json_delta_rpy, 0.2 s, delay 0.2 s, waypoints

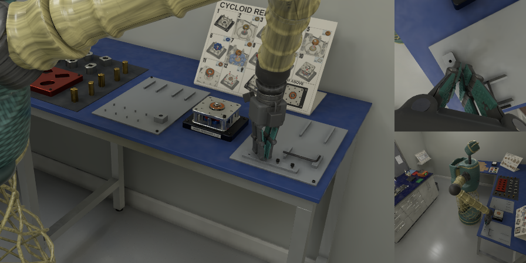R 625 -438 31, 0 0 -100, 90 -45 0, 9. Base. Camera -329 -1062 722, 64 58 -50, 69 -72 5

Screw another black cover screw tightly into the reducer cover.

{"arm": {"position": {"x": 0.3, "y": -0.6, "z": 20.5}, "rotation": {"roll": -0.1, "pitch": -0.1, "yaw": -0.5}, "grip": 0.00}, "base": {"forward": 0.1, "left": 0.0, "turn_left": 0.0}}
